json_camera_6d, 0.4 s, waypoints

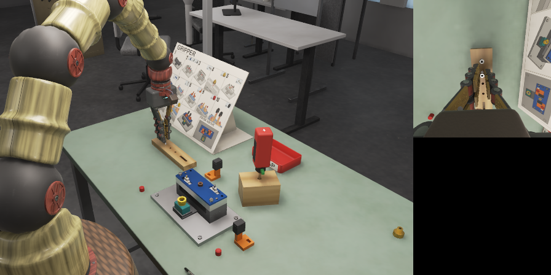R -146 -9 1352, 0 87 50, 81 -30 51, 10. Camera 735, 0 -86 -51
{"arm": {"position": [-0.146, -0.009, 1.352], "rotation": [-0.586, -0.403, 0.702, 0.810, -0.296, 0.506], "gripper": 0.010}}

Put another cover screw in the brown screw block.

{"arm": {"position": [-0.146, -0.004, 1.355], "rotation": [-0.587, -0.404, 0.702, 0.810, -0.297, 0.506], "gripper": 0.024}}
